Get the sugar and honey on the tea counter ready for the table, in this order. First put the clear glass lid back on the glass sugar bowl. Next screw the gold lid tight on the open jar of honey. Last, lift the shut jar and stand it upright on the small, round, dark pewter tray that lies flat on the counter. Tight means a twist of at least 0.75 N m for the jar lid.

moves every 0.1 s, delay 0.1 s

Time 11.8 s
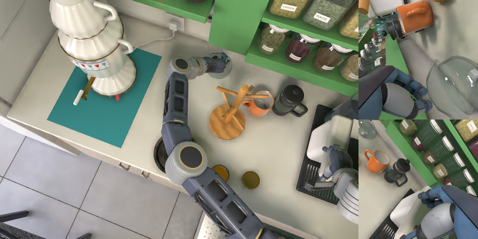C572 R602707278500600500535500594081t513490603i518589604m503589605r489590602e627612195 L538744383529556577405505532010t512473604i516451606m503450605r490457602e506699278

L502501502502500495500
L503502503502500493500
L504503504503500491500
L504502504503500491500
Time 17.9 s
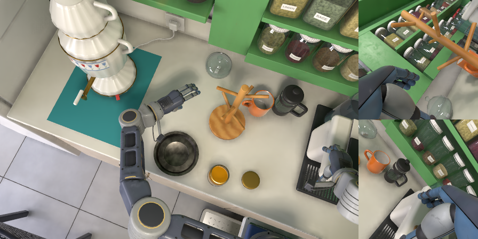C572 R602707278500600500535500594081t513490603i518589604m503589605r489590602e627612196 L508737338559570540441571462081t512507604i518414605m503414605r489413603e482694239

L492502474485495489500
L493502473485495489500m500499500r500499500
R497502498500499500500 L494504472485495489500
R493507498500497500500 L495505472485495489500
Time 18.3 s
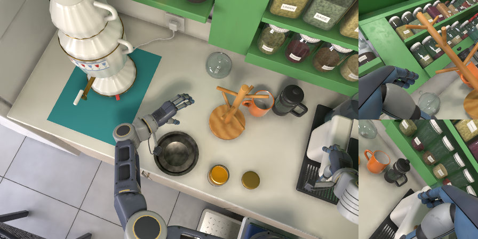C572 R602707278500600500535500594081t513490603i518589604m503589605r489590602e627612196 L504738327568567529456569442081t513511603i518411604m503411605r489410602e480691231

R486514497500494500500 L496506472485495490500
R480520497500491500500 L498507471485495490500
R473527496500487500500 L499507470485495489500
R468533495501485500500 L500508469485496489500
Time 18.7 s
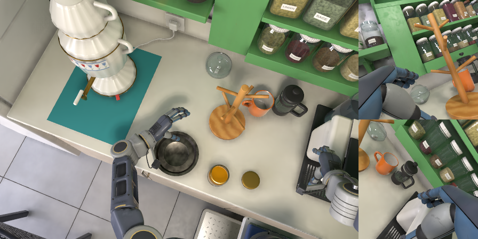C572 R597713278500600500528500596081t513490603i518589604m503589605r489590602e625613201 L503741315576562520472560425081t513511603i518411604m503411605r489410602e479688222

R468537495501484501500 L502509469485496489500
R469539495500484501500 L503510469485495489500
R472541495500484500500 L502510469485495489500
R473541496500484500500 L502510468485495490500e502489487
